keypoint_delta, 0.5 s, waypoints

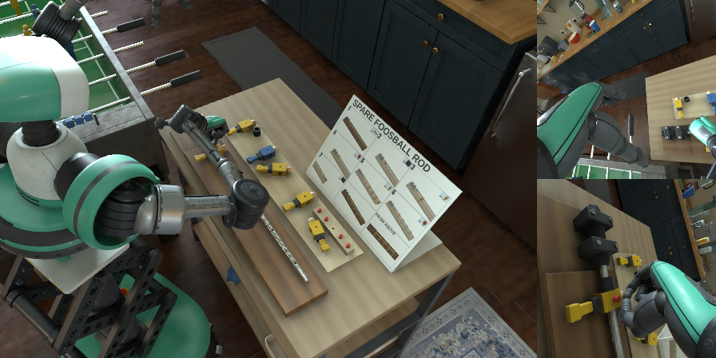R -166 1031 1009, 30 95 -8, 27 0 96, 0, tips 17 39 107, 19 51 109, 7 43 74, -10 40 66, -21 39 59. L -254 620 1084, 0 100 0, -60 0 -80, 96, tips 15 12 123, 21 -106 124, 4 -106 125, -13 -107 122, -28 -104 102. Base. Camera 1890, 0 77 64, 100 0 0

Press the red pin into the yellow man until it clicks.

R500507500t502516490i503486490m500500495r500500495l501501496 L500500500500500500500500500
